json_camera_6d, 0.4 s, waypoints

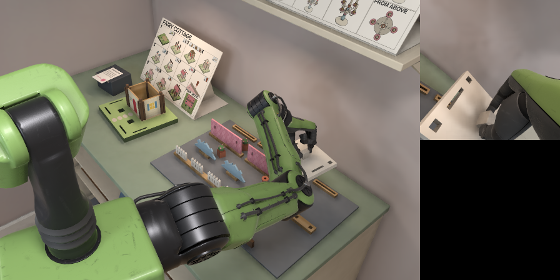R 281 34 1225, 28 87 40, 87 -40 28, 9, tips 15 30 124, 15 63 125, 7 45 63, -10 43 56. Base. Camera 1859, 1 -77 -64
{"arm": {"position": [0.281, 0.034, 1.225], "rotation": [-0.405, -0.270, 0.873, 0.871, -0.404, 0.279], "gripper": 0.009, "thumb": [0.015, 0.030, 0.124], "index": [0.015, 0.063, 0.125], "middle": [0.007, 0.045, 0.063], "ring": [-0.010, 0.043, 0.056]}, "base": [0.000, 0.000, 0.000]}

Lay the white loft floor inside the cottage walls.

{"arm": {"position": [0.253, 0.005, 1.174], "rotation": [-0.366, -0.286, 0.886, 0.878, -0.421, 0.227], "gripper": 0.000, "thumb": [0.016, 0.047, 0.119], "index": [0.018, 0.046, 0.119], "middle": [0.007, 0.045, 0.063], "ring": [-0.010, 0.043, 0.055]}, "base": [0.000, 0.000, 0.000]}
